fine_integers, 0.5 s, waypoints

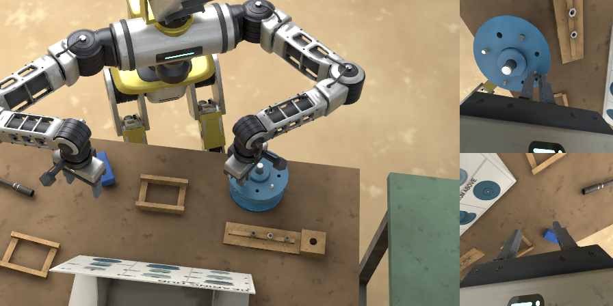R 362 -294 961, 0 0 -100, -72 -70 0, 65. L 410 85 908, 0 0 -100, 58 -81 0, 12. Base. Camera 1249 -288 2466, -50 20 -84, 28 96 6
36189,-29376,96128,28930,-12181,-37,6479,40979,8520,90797,-29869,-9591,9,1206,0,0,0

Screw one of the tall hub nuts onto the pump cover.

36203,-29401,96115,28930,-12181,-36,6479,40885,8730,90592,-29883,-9596,5,0,-20,0,0
